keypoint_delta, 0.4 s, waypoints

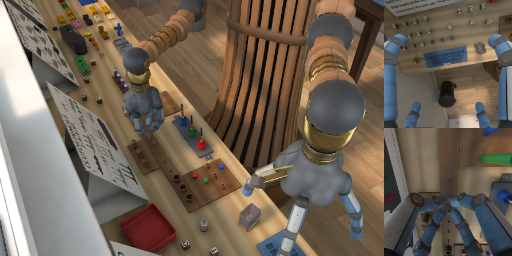R -181 948 931, 0 100 0, 96 0 -27, 22, tips 0 -21 179, 21 0 179, 0 20 179, -21 0 179. L 203 659 406, 0 100 0, -89 0 45, 195, tips 0 110 179, 110 0 179, 0 -110 179, -110 0 179. Camera 1020, -1 72 70, 100 2 0

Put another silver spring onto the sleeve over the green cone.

R502535499504501499495501501t500500500i500500500m500500500r500500500 L500500500500500500500500500
